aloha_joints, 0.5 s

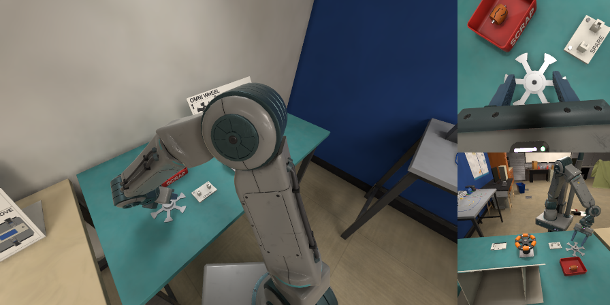R joints -33 24 35 117 -60 51 -60, 373 367 73, 50 -7 -86, -20 -98 -4, 60. Torso joints 464. Base. Head -2 43. Camera 7 148 621, 73 -2 -68, -3 -100 0
[-0.579, 0.414, 0.609, 2.045, -1.042, 0.887, -1.049, 0.55, 0.464, 0.000, 0.000, 0.000, -0.033, 0.750]

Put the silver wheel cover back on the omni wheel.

[-0.615, 0.458, 0.596, 2.036, -1.076, 0.910, -1.026, 0.55, 0.464, 0.000, 0.000, 0.000, -0.035, 0.750]
